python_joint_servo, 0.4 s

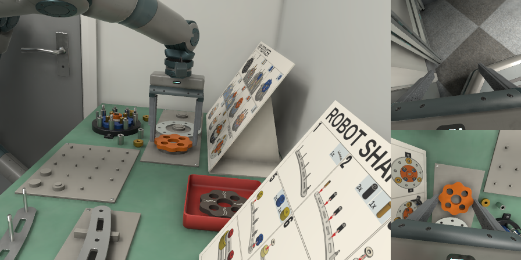R joints 105 11 -114 81 -72 72 -26, 659 -16 882, 0 0 -100, -100 0 0, 98. L joints -26 5 -11 83 0 -29 1, 287 191 298, 44 -10 -89, -20 -98 1, 128. Torso joints 626. Camera 728 -851 1218, -2 94 -35, 100 5 8
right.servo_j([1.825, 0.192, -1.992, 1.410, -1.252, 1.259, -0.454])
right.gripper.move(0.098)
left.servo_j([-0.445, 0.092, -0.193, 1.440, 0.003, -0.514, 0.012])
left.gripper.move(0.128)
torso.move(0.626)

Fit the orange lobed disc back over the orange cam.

right.servo_j([1.880, 0.188, -1.962, 1.464, -1.222, 1.291, -0.401])
right.gripper.move(0.088)
